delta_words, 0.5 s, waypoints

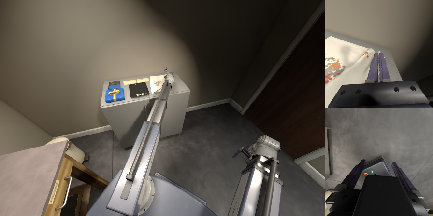R 481 703 235, 0 100 0, 50 0 -87, 80. L 61 530 1034, 0 27 96, 86 -49 14, 3. Camera 1406, 0 70 71, 100 0 0

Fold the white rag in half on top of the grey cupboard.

R right 0 L left 65 up 29 away 17 tipaway 6 ccw 1 tipright 28 close 3
